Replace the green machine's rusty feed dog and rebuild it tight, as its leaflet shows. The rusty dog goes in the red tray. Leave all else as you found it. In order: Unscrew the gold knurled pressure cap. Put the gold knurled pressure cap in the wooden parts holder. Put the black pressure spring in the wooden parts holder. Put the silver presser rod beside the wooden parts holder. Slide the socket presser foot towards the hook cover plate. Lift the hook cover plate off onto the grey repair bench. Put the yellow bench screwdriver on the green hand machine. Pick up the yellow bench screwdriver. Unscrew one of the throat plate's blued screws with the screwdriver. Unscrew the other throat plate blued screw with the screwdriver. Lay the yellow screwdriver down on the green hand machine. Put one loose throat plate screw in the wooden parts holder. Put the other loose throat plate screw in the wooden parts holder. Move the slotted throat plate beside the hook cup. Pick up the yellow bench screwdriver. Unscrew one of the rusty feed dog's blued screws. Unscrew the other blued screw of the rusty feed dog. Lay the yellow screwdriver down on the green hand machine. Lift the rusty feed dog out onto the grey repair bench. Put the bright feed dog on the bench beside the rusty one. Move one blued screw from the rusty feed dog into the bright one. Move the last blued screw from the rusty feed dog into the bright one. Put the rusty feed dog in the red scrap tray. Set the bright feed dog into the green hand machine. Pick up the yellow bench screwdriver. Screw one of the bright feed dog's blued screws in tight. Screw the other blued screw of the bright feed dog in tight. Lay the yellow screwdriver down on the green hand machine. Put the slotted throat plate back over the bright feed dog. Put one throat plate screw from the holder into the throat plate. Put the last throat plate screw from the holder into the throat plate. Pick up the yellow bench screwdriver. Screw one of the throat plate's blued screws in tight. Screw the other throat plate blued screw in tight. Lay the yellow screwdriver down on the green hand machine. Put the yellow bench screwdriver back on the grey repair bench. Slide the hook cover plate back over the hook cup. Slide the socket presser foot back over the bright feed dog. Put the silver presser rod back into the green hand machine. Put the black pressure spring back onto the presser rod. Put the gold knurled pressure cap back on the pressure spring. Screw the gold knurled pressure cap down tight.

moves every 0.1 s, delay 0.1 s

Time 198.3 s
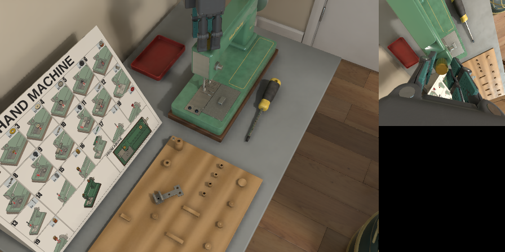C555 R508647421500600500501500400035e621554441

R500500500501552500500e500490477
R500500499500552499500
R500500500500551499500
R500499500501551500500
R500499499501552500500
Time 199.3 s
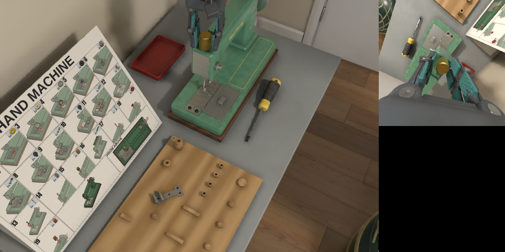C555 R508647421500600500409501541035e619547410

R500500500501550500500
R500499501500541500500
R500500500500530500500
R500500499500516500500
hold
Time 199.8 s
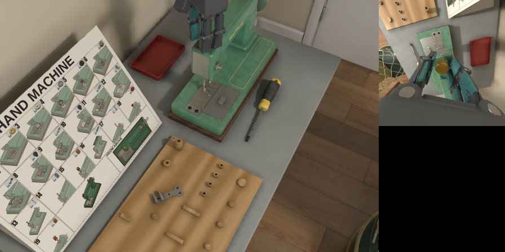C555 R507647421500600500455500589035e618548399

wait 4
R501500500
hold
hold
hold
R500500500500500500480
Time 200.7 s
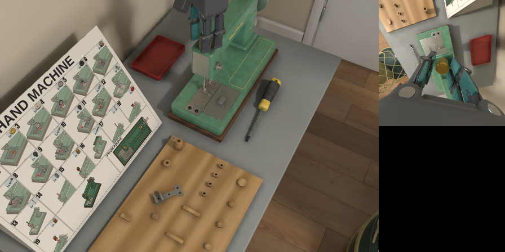C555 R508647421500600500454500589035e618548399

hold
hold
hold
R500500499500494500500
R500500499500483500500
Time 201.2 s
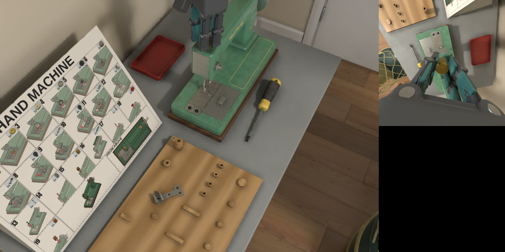C555 R507647421500600500451500587024e618548400

R501500499500469500500
R501500499500457500500e503497527
R501500499499450500500
R501500499499448500500
R501499499499447500500
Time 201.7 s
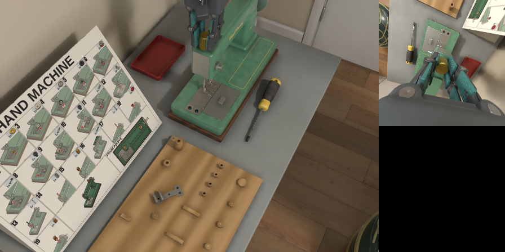C555 R507647421500600501403499525024e619547412

R501499499499448499500
R502499499499448499500e502505534
R502499499498448500500
R502499499498448499500
R502499499499447499500
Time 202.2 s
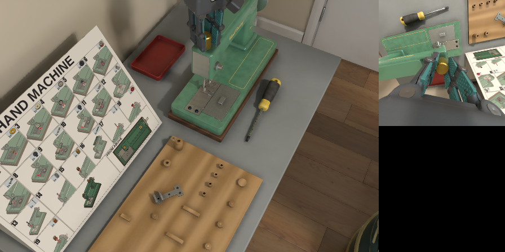C555 R507647421500600501426500432024e620549428

R502499499499447500500
R502499499499448500500e501511529
R502499499499447500500
R503498499499448499500
R503498500499448499500e500514526
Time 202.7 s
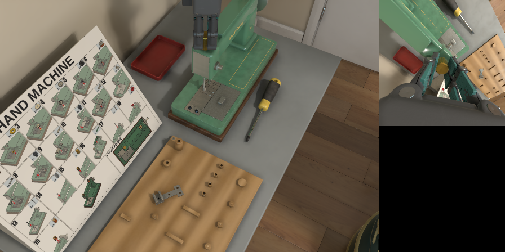C555 R507648421499600501518501402024e620555442

R502498500499447500500
R502498500499447500500
R502498500499448500500e499515522
R502498500499448500500
R502498501499448500500
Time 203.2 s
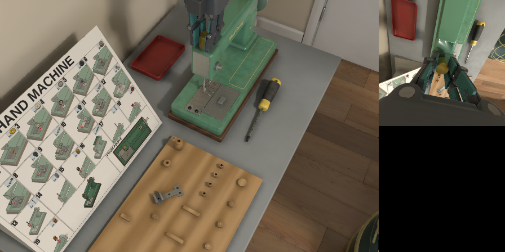C555 R507648420500600500593500462024e620563453

R502498501500447500500e499516518
R502498501500448500500
R502498501499448500500
R502498501499448500500e499516515
R501498501499453500500
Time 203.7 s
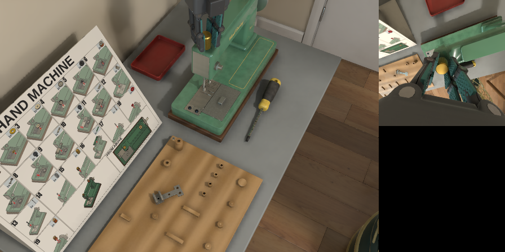C555 R507648420500600500582500558024e619571461

R501498501499463500500
R501498501500476500514
R501498501500490500512
hold
hold
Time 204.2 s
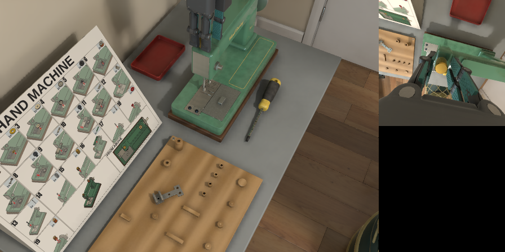C555 R508647421500600500555500584036e619573464

R500500499499506500500
R500500498500517500500e500498498
R500499499500530500500
R500499500500543500500
R500499500500550499500e502487489
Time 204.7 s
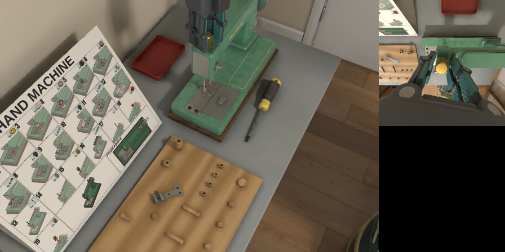C555 R507647421500600500585500552036e619570461

R501500500500552499500
R500500500501552500500e502486487
R500500499501552500500
R500499499500552500500
R500499500500552500500
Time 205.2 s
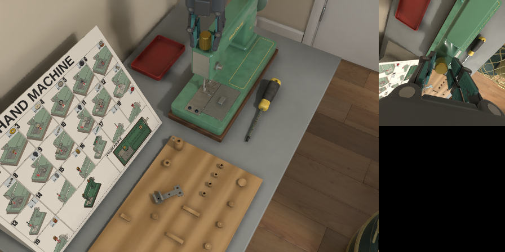C555 R508647421500600500590500456036e620562453

R500499500501551500500e501487484
R501500499500552499500
R500500500500552499500
R500500500501551500500
R500499499501552500500
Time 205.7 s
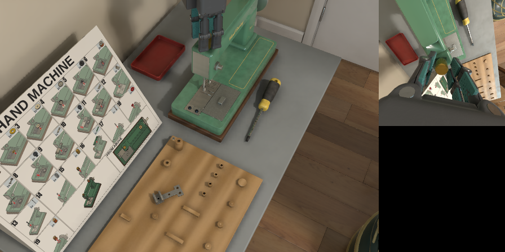C555 R507647421500600500511500401036e620555442

R501499499500552500500e500489478
R500500500500551500500
R500500501500552499500
R500500499500552499500e499492474
R500500499501551500500
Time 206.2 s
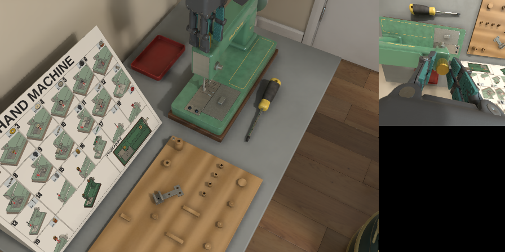C555 R508647421500600499422500438036e620549428

R500500500501551500500
R500500500501551500500e498496473
R500499500501552500500
R501500500500552500500
R500500499500551499500
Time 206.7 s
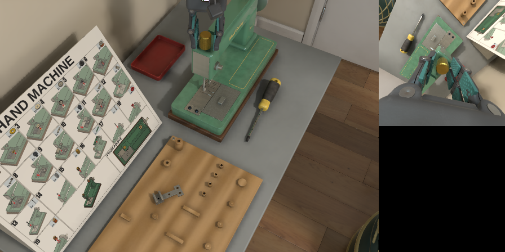C555 R508647421500600500405500532036e620547412

R500500499500551499500
R500500500501546500500e498501475
R500500500501537500500
R500500500500523500500
R500500500500509500500
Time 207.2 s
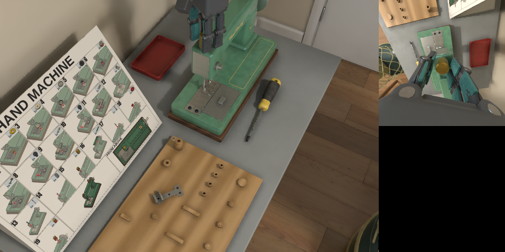C555 R508647421500600500453500588036e618548400

hold
hold
hold
R500500499500500500480
hold
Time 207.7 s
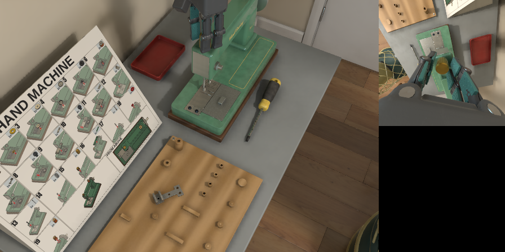C555 R508647421500600500455500589032e618548400

hold
hold
R501500499500493500500
R501500499500482500500
R501500499500469500500
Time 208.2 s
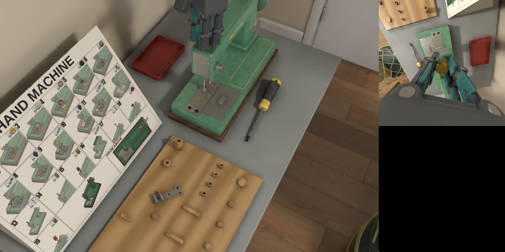C555 R507647421500600500444500583024e618547402

R501499499499457500500
R501499499499450500500
R501499499499448500500e503500533
R501499499499447500500
R502499499499447500500
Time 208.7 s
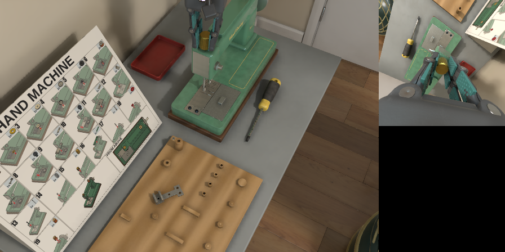C555 R507647421500600501400500506024e620547416

R502499499499447500500
R502499499499447500500e502506534
R502499499499447500500
R502499499499447499500
R502498499499447499500
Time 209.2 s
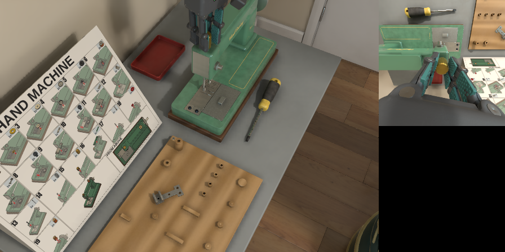C555 R507647421499600501434500425024e620549429

R502498499499447500500e501511531
R502498499499447500500
R502498500499448499500
R502498500499447499500
R502498500499447500500e500515525
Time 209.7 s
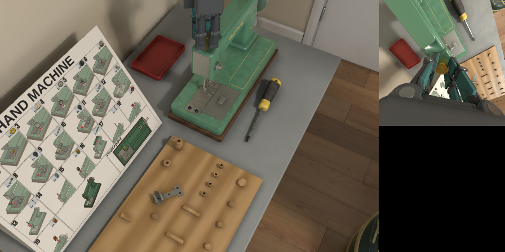C555 R507647421500600501537501407024e620557445

R502498500499447500500
R502498500499447500500
R502498500499447500500e499516521
R502498500500447500500
R502498501499447500500
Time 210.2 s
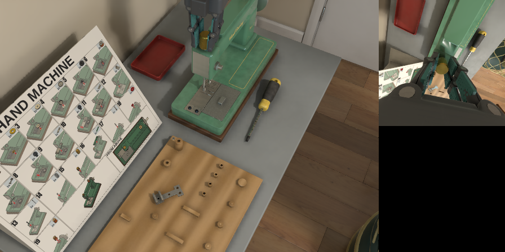C555 R507647420500600500598501482024e620565456

R502497501499448500500e498516517
R502497501500448500500
R502497501499448500500
R501497501499453500500e498515512
R501497501500463500500
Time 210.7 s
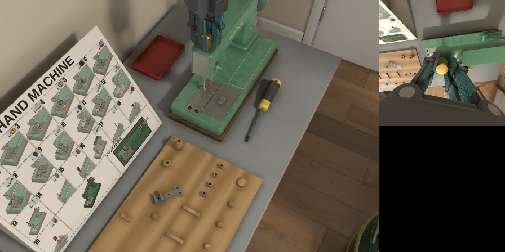C555 R507647420500600500571500570024e618573463

R501497501500476500515
R501497500500490500512
hold
hold
R500501500500506500500
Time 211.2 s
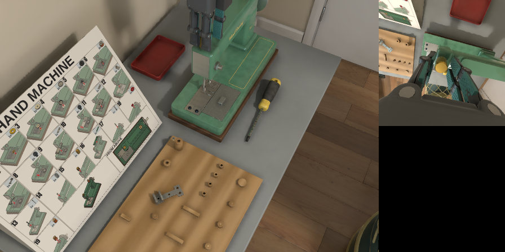C555 R508647421500600500555500584036e618574464

R500501499500517500500
R500499499500530500500e500495495
R500499498500543500500
R500500500500550500500
R501499500500551500500e502486489
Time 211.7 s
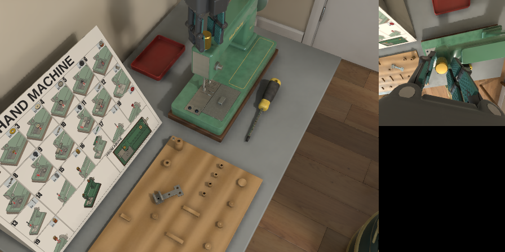C555 R507647421500600500594500534036e619569460

R501499500500551500500
R500500500500552499500
R499499500500553499500e501486485
R500500499501552500500
R501500500501552500500
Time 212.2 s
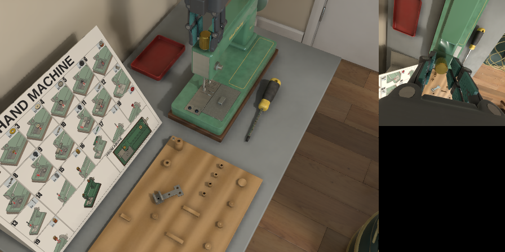C555 R507647421500600500579500439036e620561452

R501499499500552500500e502487482
R500499499500552500500
R500500500500552499500
R500499500500551500500e500488479
R500500499501552500500
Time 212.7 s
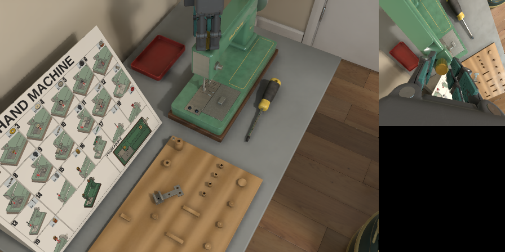C555 R508647421500600500491500400036e621554440

R500500500501552499500
R500499499500552499500e499490476
R500500499500551500500
R500500501501551500500
R500500500501551500500e499494473
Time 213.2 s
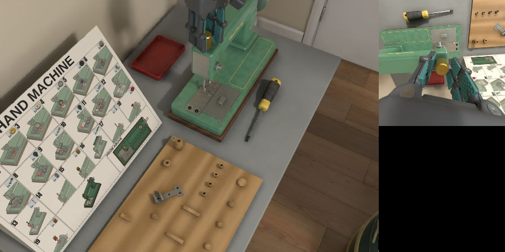C555 R508647421500600500411500454036e620548426

R500500499501552500500
R501500500500552500500
R500499499500551500500
R500500499500552499500
R500501500500552499500e497502473
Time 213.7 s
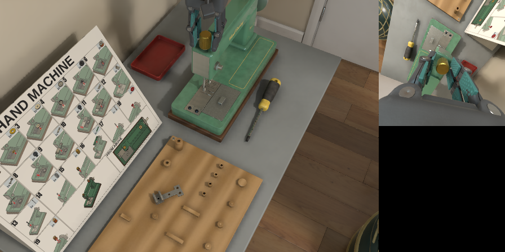C555 R508647421500600500409500541036e620546413

R500500500501546500500
R500499500501536500500
R500499499501523500500
R500500500500509500500
R501500501500502500500
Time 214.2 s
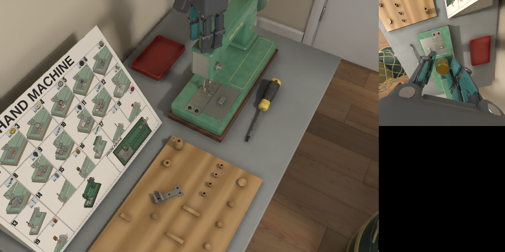C555 R507647420500600500455500589036e618548400

hold
hold
R500500499500499500480
R500500500
hold
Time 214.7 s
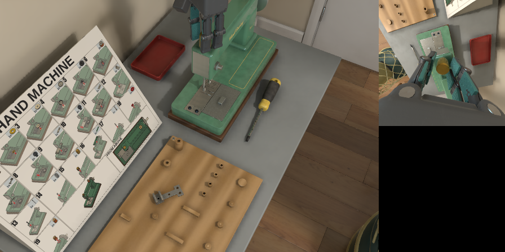C555 R507647421500600500454500589024e618547400

hold
hold
hold
R501500499500494500500
R501499499500483500500
R501499499500469500500e502498521
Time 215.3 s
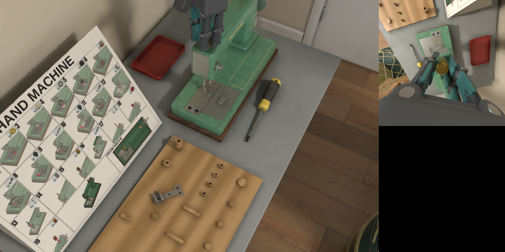C555 R507647421500600500448499585024e619547402

R501499499499457500500
R501499499499450500500
R501499499499447500500
R501499499499447500500
R501499499499447500500e502503534
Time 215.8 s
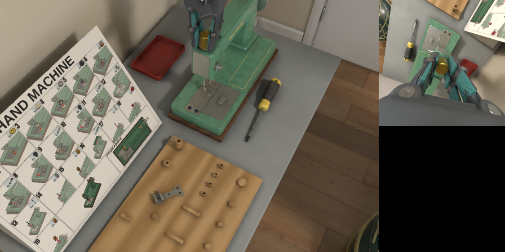C555 R507647421500600501401499516024e620547416

R502499499499448499500
R502499499499447499500
R502499499499447499500
R502498499499447499500e501510531
R502498499499447499500
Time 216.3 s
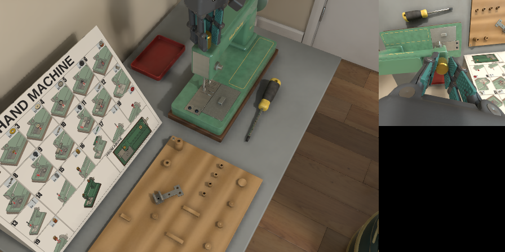C555 R507647421499600501434500425024e621550433

R502498499499448499500
R502498499499447500500
R502498500499447500500e500514528
R502498500499447499500
R502498500499447499500
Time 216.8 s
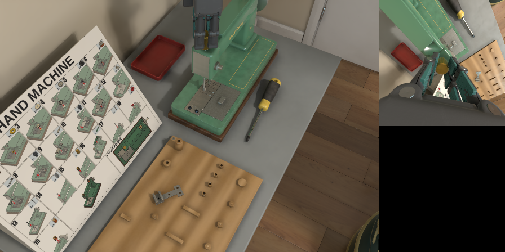C555 R507647421499600500528501404024e620557446

R502498500499448500500e500514522
R502498500499447500500
R502498500499447500500e499515520
R502498500500448500500
R502498501499447500500e499516518
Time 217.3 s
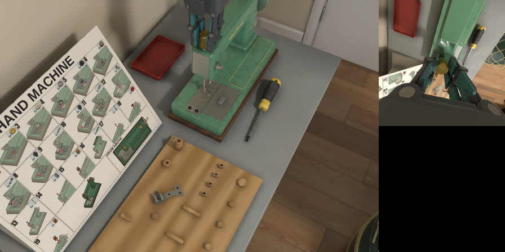C555 R507647420500600500596500472024e619565456

R502497501499448500500
R502497501499447500500e499516515
R502497501500447500500
R501497501499453500500
R501497501499464500500e499511510
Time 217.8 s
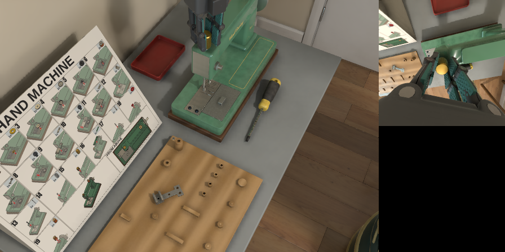C555 R507647420500600500576500565024e618573462

R501497501500477501514
R501497501500490501512
R501498500499497500500
hold
R500501500500506500500
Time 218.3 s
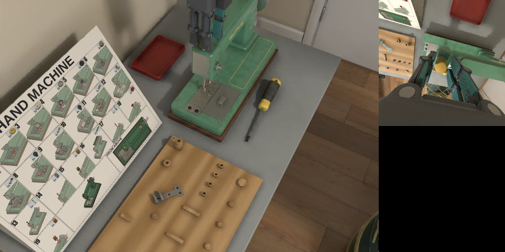C555 R508646421500600500554500584036e618574464

R500500499500517500500
R500499498500530500500
R500499500500543500500e502490493
R500499500501550500500
R501500500500552499500
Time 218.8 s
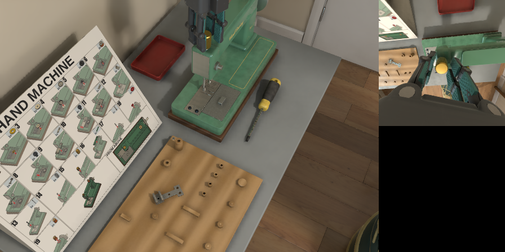C555 R507647421500600500590500544036e619569460

R500499499500553500500e502486488
R500499499501552500500
R500500500500551499500
R500499500500551499500e502487485
R500499499501552500500
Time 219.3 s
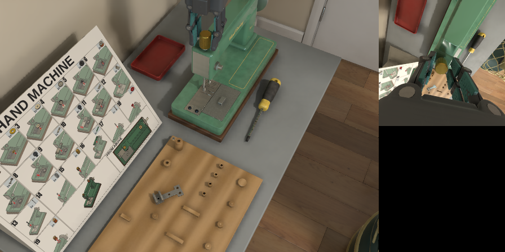C555 R508647421500600499585499447036e620562452

R500500500501552500500
R501500499500552500500e501487481
R500499499500551500500
R500500500500552500500
R500499500501552499500e500489478
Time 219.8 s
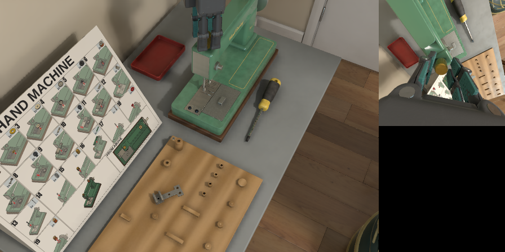C555 R507647421500600500501500400036e621554440

R501500499501552499500
R500500500500552500500
R500500500500552500500
R500499499501552500500e499492474
R500499499501551500500
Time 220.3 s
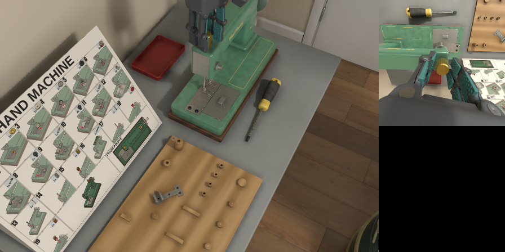C555 R508647421500600500416500446036e620549427

R501500500500551500500
R500500500500552499500
R500500500500551499500
R500501500501551500500
R500500500501552500500e498500472
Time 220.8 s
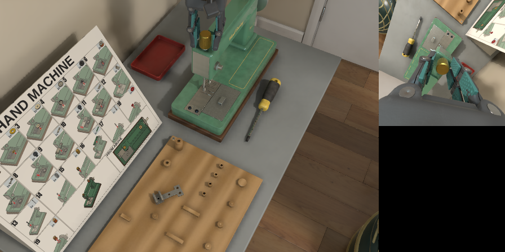C555 R508647421500600500409500541036e619547410

R500499499501546500500
R500500500500536500500
R500500500500523500500
hold
R500500500500502500500
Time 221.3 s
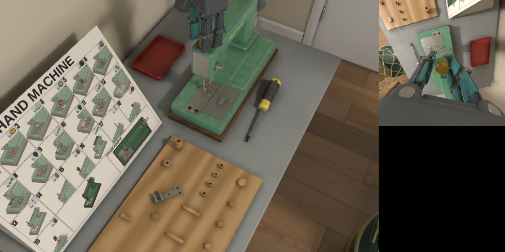C555 R508647421500600500454500589036e619547401

R500500500
hold
R501499499500499500480
hold
R500500500
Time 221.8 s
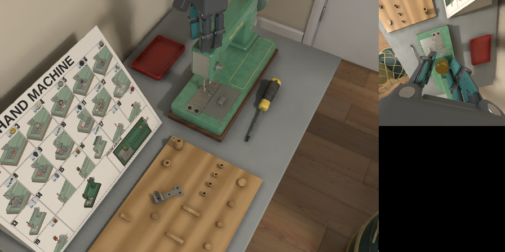C555 R508647421500600500455500589028e619547401

hold
hold
hold
R501500499500494500500
R501500499500483500500
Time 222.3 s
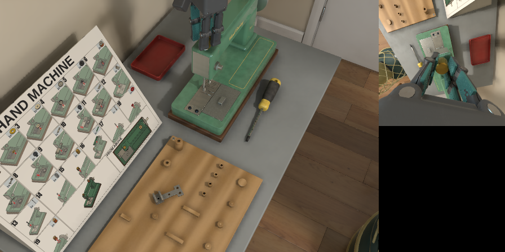C555 R507646421500600500453500588024e619547401

R501500499500469500500
R501500499500457500500e502499527
R501500499499450500490
R501500499499447500500
R501500499499447500500
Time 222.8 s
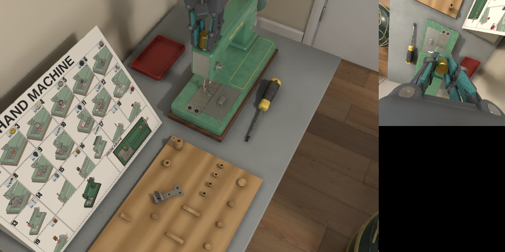C555 R507647421500600501403499526024e620547414

R501499499499447500500
R502499499499447500500e502505533
R502499499499447499500
R502499499499447499500
R502499499499448499500
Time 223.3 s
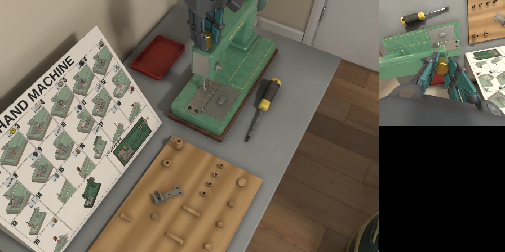C555 R507647421499600501426500432024e621549430

R502499499499447499500e500511531
R502499499499447499500
R502499500499447499500
R502499500499447500500
R502498500499447500500e500515526
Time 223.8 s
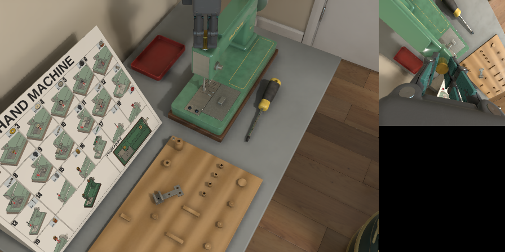C555 R507647421499600501518501402024e620555443

R502498500499447499500
R502498500499447499500
R502498500499448500500e499516521
R502498500499448500500
R502498501499448500500
